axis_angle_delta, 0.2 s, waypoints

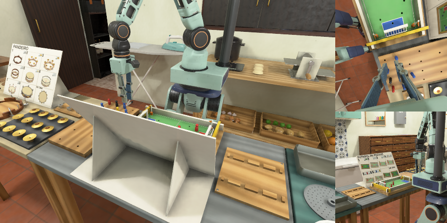R 343 -212 926, 1 1 -100, 100 -1 1, 26. Base. Camera 960 274 1296, -79 -36 -50, -42 91 1

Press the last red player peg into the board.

position: -1.1 -4.6 0.0; rotation: -0.99 0.05 -0.13 0.3
base: 0.0 0.0 0.0
